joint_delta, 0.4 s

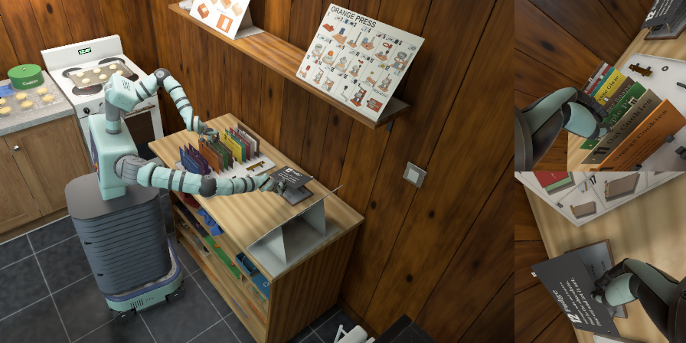R joints 78 55 -83 46 131 -32 138, 762 -348 94, 84 53 -13, 1 -27 -96, 0, tips 13 35 104, 17 44 105, 4 44 105. L joints 125 35 -111 104 92 -82 134, 534 34 161, 7 11 -99, -98 -17 -9, 10, tips 13 -28 104, 18 -51 105, 3 -51 105. Torso joints 213. Base. Camera -42 -1529 1391, 36 67 -65, 89 -45 3

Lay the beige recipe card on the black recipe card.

R491480524458540450504500t504525486i499482491m500492496 L477487490496471506519500t500500500i500500500m500500500 B500500500
